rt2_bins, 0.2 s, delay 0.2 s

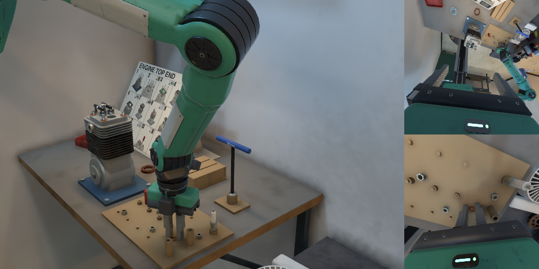R 294 -415 12, 0 1 -100, 27 -96 0, 17. L 603 -61 558, -55 -7 -83, -1 -100 9, 110. Base. Camera -348 -987 610, 74 56 -38, 60 -80 -1

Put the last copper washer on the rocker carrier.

0 129 131 151 128 128 128 225 128 128 128 128 128 128 0 128 128 128
